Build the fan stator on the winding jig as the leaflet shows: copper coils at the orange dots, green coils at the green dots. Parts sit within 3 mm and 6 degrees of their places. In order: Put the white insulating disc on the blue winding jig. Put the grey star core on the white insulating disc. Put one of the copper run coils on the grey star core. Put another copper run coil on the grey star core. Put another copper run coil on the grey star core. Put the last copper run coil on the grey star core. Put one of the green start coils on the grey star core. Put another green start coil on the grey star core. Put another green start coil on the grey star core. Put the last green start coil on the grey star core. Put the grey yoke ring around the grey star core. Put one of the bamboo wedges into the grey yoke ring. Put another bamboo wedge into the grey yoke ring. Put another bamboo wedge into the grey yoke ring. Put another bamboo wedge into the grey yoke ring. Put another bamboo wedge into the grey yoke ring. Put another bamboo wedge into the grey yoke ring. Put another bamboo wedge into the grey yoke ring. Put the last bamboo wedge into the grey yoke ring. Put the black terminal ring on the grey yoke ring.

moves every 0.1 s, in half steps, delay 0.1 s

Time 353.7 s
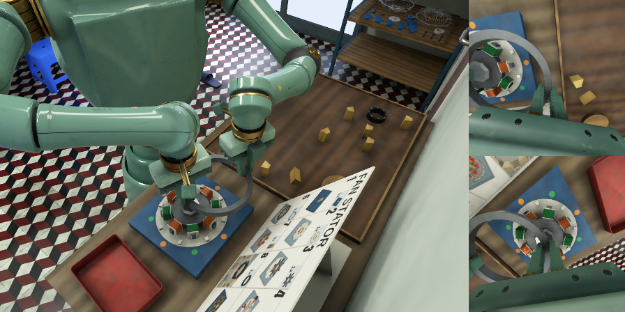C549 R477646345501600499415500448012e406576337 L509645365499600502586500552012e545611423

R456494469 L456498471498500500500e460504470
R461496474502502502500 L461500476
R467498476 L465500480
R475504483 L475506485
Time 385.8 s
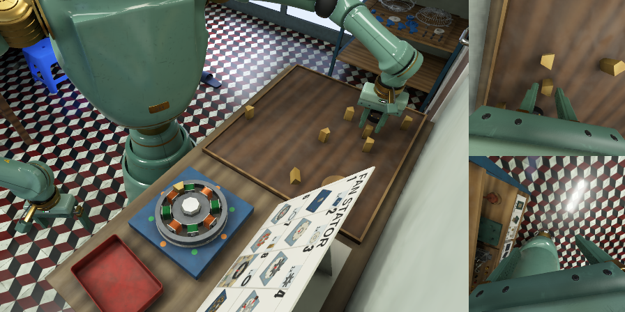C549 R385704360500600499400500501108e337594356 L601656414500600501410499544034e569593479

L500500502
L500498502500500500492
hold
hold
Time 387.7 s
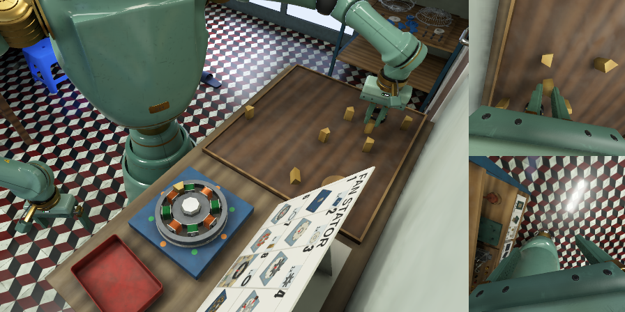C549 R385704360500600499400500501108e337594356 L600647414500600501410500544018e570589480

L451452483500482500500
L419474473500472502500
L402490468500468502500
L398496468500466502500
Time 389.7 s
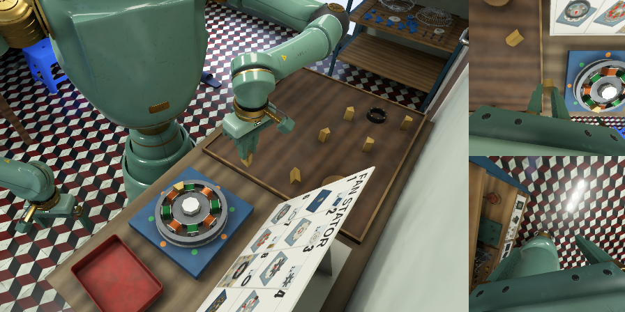C549 R385704360499600499400499501108e337594356 L509639371500600501426501433018e556587425

L429496416498466500500
L432494418498466502500
L434494422498466502500
L436496424498466500500
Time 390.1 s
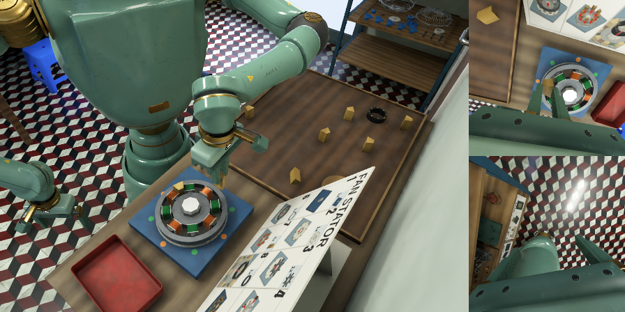C549 R385704360499600499400499501108e337594356 L493638354500600501445501416018e540584409

L442500433496470500500
L447502441496472500500
L457504450498476500500
L466504456498482500500
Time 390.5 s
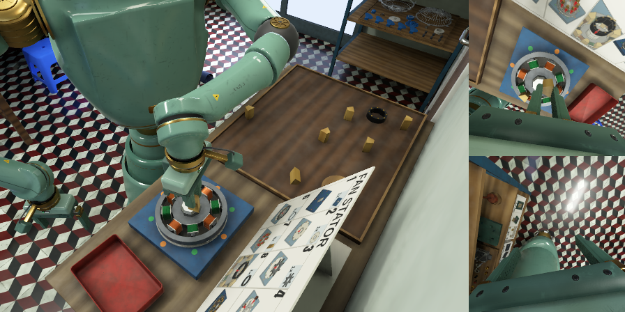C549 R385704360499600499400499501108e337594356 L479638338500600501468501405018e518582397

L478510469498488502500
L489516483498492502500
L496518492
L500514496
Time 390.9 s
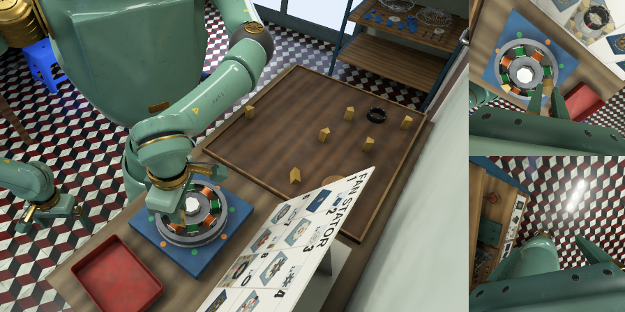C549 R385704360500600499400500501108e337594356 L475640332500600501475501403018e511583395

L500508500
hold
hold
hold
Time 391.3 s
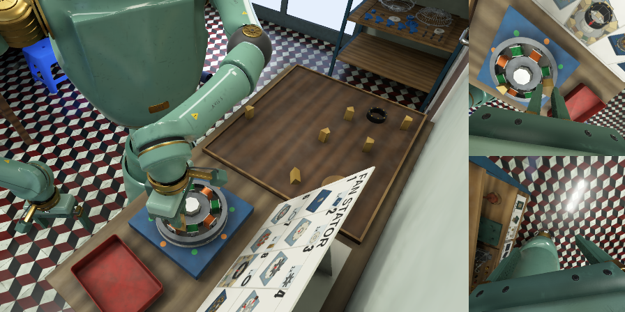C549 R385704360500600499400500501108e337594356 L475642332500600500476500403018e511584395

hold
L500500500
L500502500
hold
L500502500
L500504500
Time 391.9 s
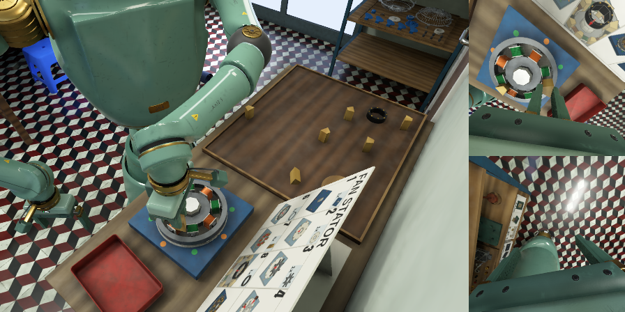C549 R385704360500600499400500501108e337594356 L475643332500600500476500403018e510584395

L500504500
L500504500
L500504500
L500506502
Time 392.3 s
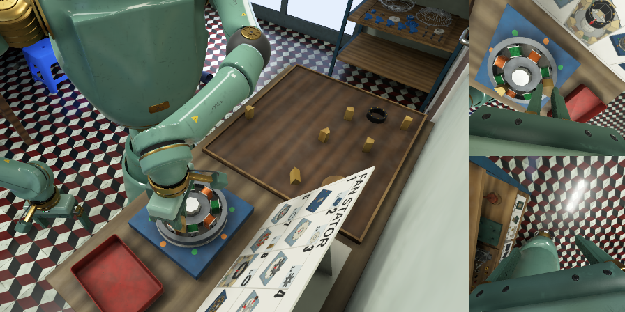C549 R385704360500600499400500501108e337594356 L475644331500600500476500403018e510585395

L500506502
L500506502
L500504500
L500504500
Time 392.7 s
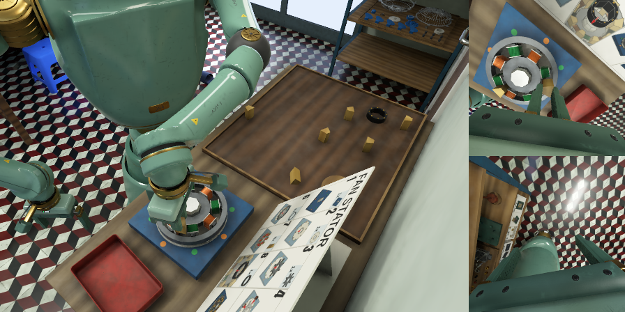C549 R385704360500600499400500501108e337594356 L475645331500600500476500403018e510586395

L500504502
L500506502
L500504500
L498504500
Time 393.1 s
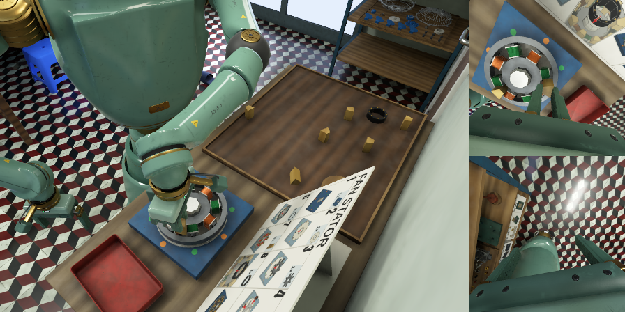C549 R385704360500600499400500501108e337594356 L475647331500600500476500403018e510586395

L500506500
L500510502
L502510502
L502510502
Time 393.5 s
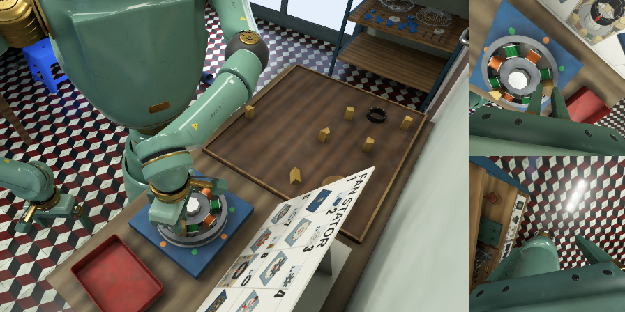C549 R385704360500600499400500501108e337594356 L475648332500600500476500403018e509587395

L502510500
L500508500
L498506500
L498506502
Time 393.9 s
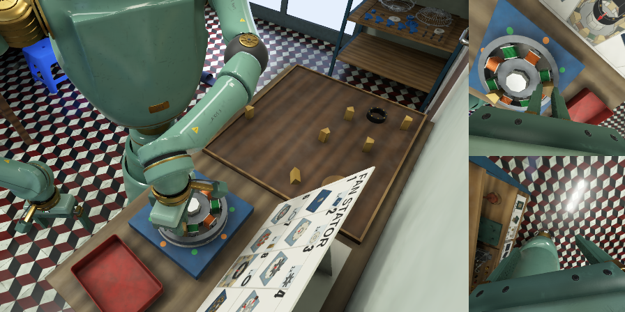C549 R385704360500600499400500501108e337594356 L475650331500600500476500403018e509588395

L500506502
hold
L500502500
L500502502
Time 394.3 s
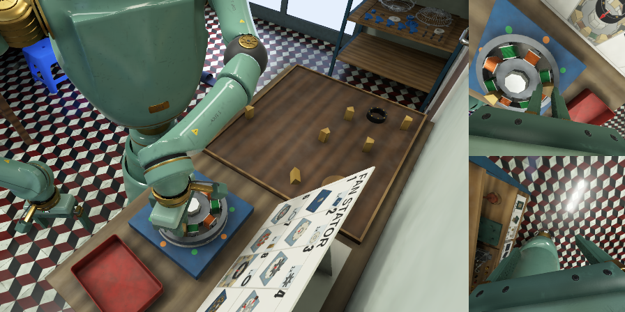C549 R385704360500600499400500501108e337594356 L475651332500600500476500403018e509589395

hold
hold
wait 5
L500500502500500500515
L500500502500500500509
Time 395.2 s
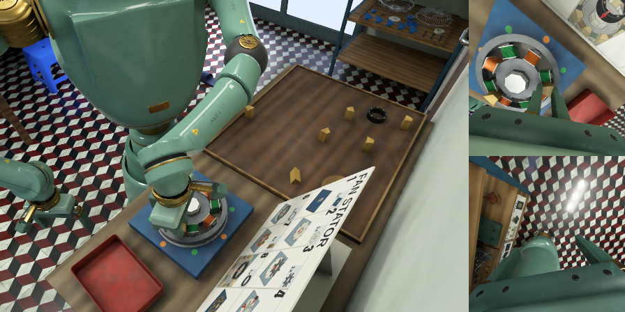C549 R385704360500600499400500501108e337594356 L475652332500600500476500403018e509589395

hold
L500500500
hold
hold
hold
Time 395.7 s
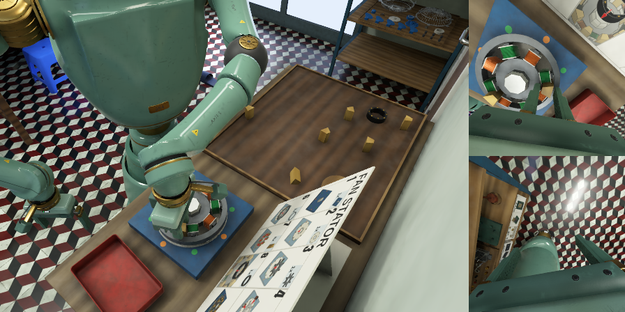C549 R385704360500600499400500501108e337594356 L475652332500600500476500403027e509589395

L500494500
L500490500
L500486502
L500484502
L500482500
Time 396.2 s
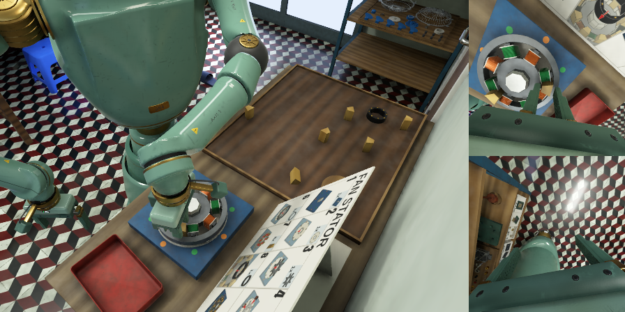C549 R385704360500600499400500501108e337594356 L475650332500600500476500403027e509588395

L500480500
L500480500
L500484498
hold
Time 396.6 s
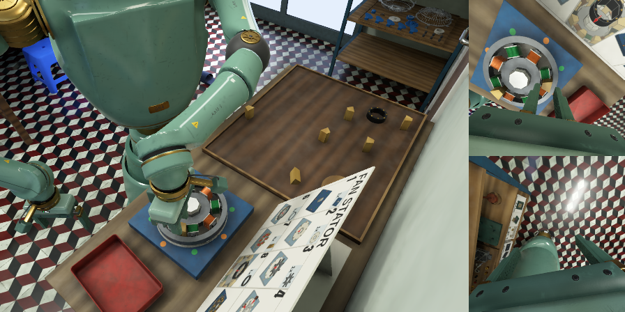C549 R385704360500600499400500501108e337594356 L475647331500600500476500403027e510586395

hold
hold
L508498508500502500500
L515498517500506500500
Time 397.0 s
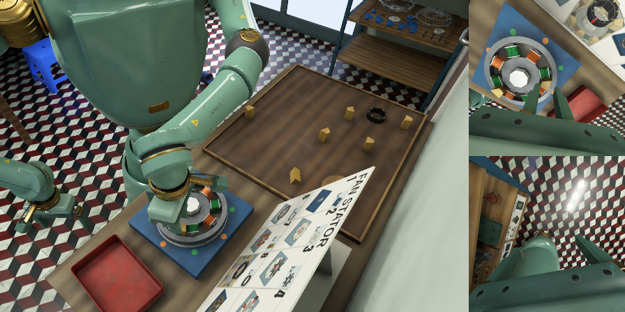C549 R385704360500600499400500501108e337594356 L475646331500600500476500403027e509586395

L525496527500512500500
L532496538500516500500
L541498548500522500500
L549500557500528500500
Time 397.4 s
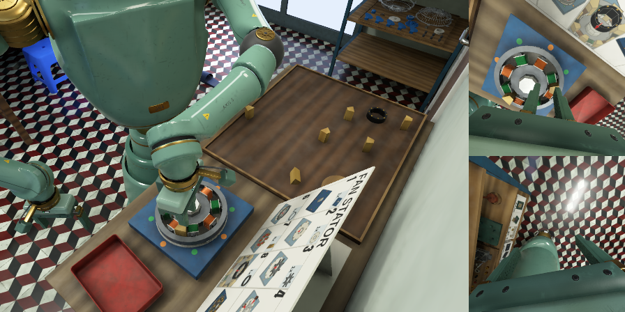C549 R385704360500600499400500501108e337594356 L481645338500600500466499406027e523586399

L558500567500532500500
L564498574502534500500e587512553
L570498576502534500500e583512559
L572498576502536498500e579510564
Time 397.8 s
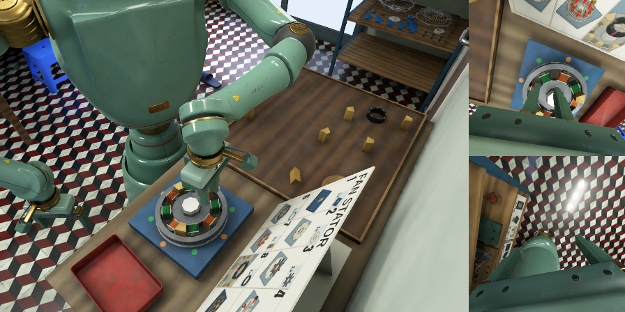C549 R385704360500600499400500501108e337594356 L493645352500600499445499416027e541589410

L574498576502536498500
L574498574502536500500
L576496570502536500500
L578494566502536500504
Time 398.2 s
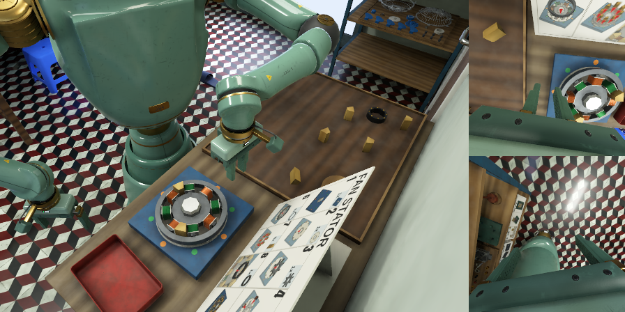C549 R385704360500600499400500501108e337594356 L508645368500600499425499433027e556590426

L581494561502536500500
L583496557502536498500
L585498551500536498500
L588498547500536500500e528508578
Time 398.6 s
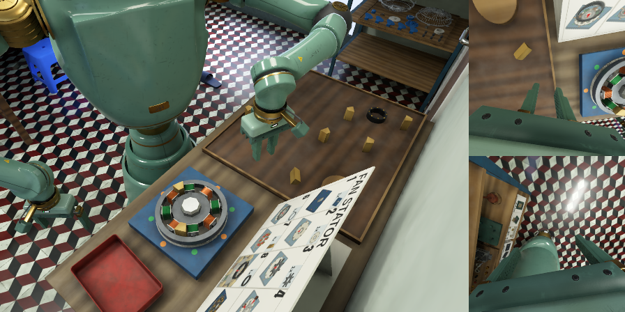C549 R385704360500600499400500501108e337594356 L525644380500600499411500455031e565590444

L592496541502536500500e522506573
L596496537502536498500
L598500532500536498500
L600504530500536498500
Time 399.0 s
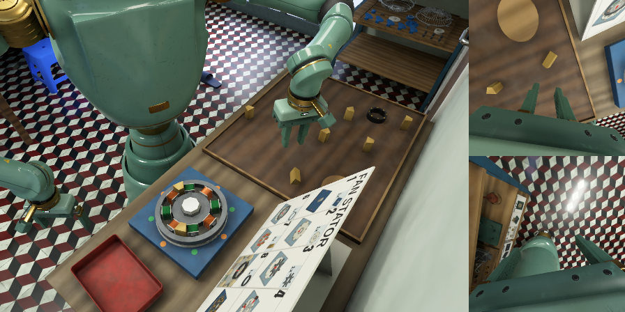C549 R385704360500600499400500501108e337594356 L543643388500600499403500477031e569590455

L601506528500536498500
L601504526500536500504
L601502524500534500500
L599500522500534498500
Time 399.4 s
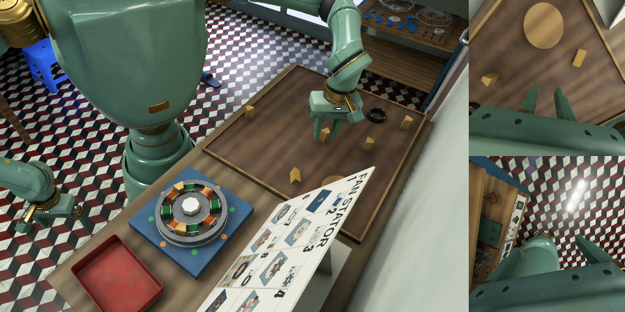C549 R385704360500600499400500501108e337594356 L567644395499600499400499507035e570590468

L595500519500534498500
L591502519500532498500
L579502516500528498500
L565502514500524498503
